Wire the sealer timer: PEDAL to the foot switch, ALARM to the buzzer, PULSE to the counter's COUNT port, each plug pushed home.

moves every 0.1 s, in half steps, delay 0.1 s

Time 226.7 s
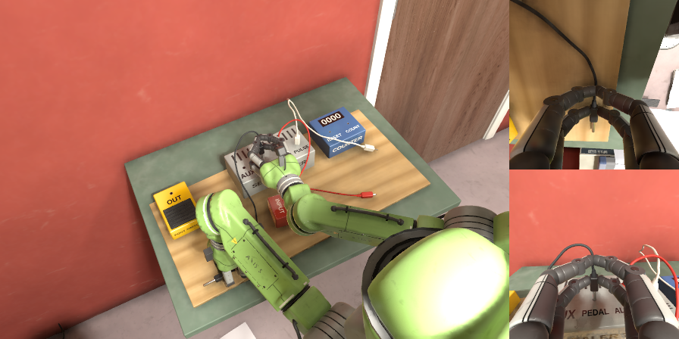C553 R489701425460512591592500540000t518494643i518504643m482511645r482488645e587681344 L468732355495600497547500412000t518506643i518497643m482489645r482512645e522682300

hold
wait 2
R503498500
R503494500
R503490500
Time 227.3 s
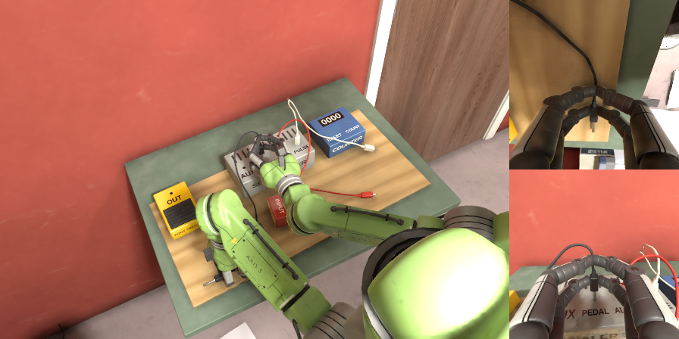C553 R489701425460512591592500540000t518494643i518504643m482511645r482488645e587681344 L468732355495600497547500412000t518506643i518497643m482489645r482512645e522682300

R501490499
R501490499
R503490500
hold
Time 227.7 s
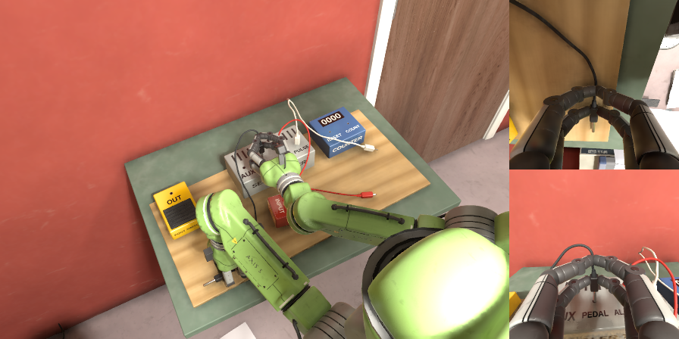C553 R489699425460512591592500540000t518494643i518504643m482511645r482488645e587681344 L468732355495600497547500412000t519506643i518497643m482489645r482512645e522682301

hold
hold
R500498500
R499500499
R499502499
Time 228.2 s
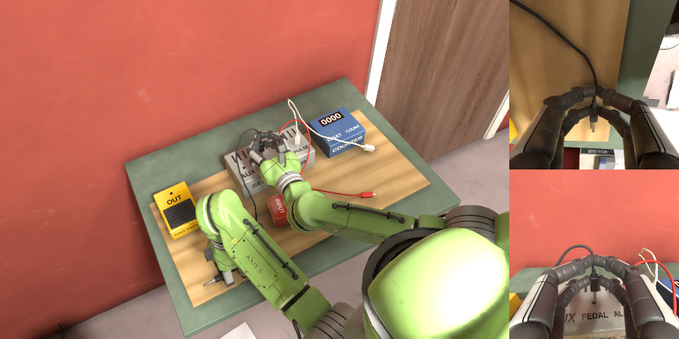C553 R489699425460512591592500540000t518494643i518504643m482511645r482488645e587681344 L468732355495600497547500412000t519506643i518497643m482489645r482512645e522682301

R500504500
R501506501
R503508500
R501506499
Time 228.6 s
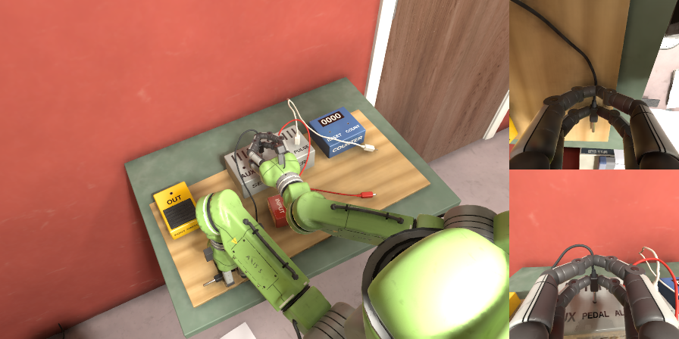C553 R489700426460512591592500540000t518494643i518504643m482511645r482488645e586681345 L468732355495600497547500412000t519506643i518497643m482489645r482512645e522682300

R500504497
R501502499
hold
hold
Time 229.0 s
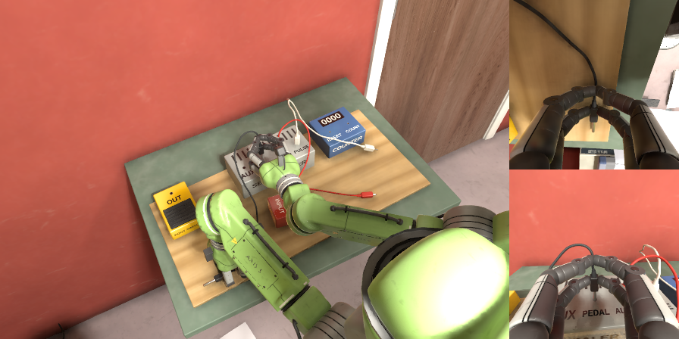C553 R489701425460512591592500540000t518494643i518504643m482511645r482488645e586681345 L468732355495600497547500412000t519506643i518497643m482489645r482512645e522682300

R501504499
R503508497
R501510499
R501510499
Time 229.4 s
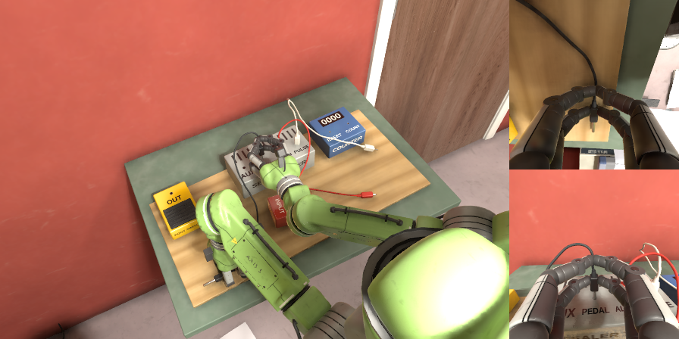C553 R489702425460512591592500540000t518494643i518504643m482511645r482488645e586681345 L468732355495600497547500412000t519506643i518497643m482489645r482512645e522682300

R501512499
R503514500
R501512501
hold
